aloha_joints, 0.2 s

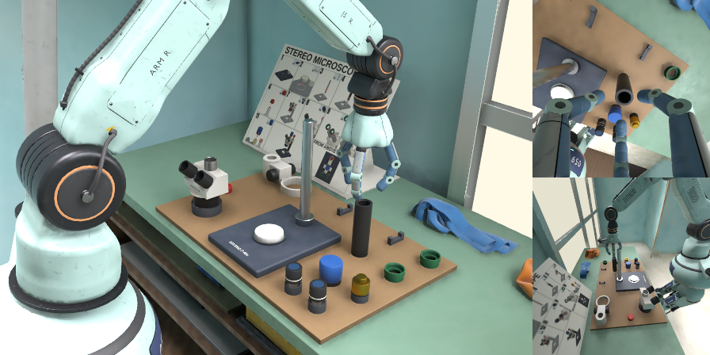R joints -19 29 94 -3 50 89, 487 173 164, 0 0 -100, 38 -92 0, 53, tips 0 -35 147, 30 17 147, -30 17 147. Torso joints 280. Base. Camera 40 -801 701, 23 87 -44, 97 -25 1
[-0.335, 0.498, 1.640, -0.053, 0.880, 1.545, 0.38, 0.000, -0.035, 0.147, 0.030, 0.017, 0.147, -0.030, 0.017, 0.147, 0.280, 0.000, 0.000, 0.000]

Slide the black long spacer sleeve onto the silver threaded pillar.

[-0.325, 0.514, 1.651, -0.056, 0.847, 1.538, 0.38, 0.000, -0.034, 0.147, 0.030, 0.017, 0.147, -0.030, 0.018, 0.147, 0.280, 0.000, 0.000, 0.000]
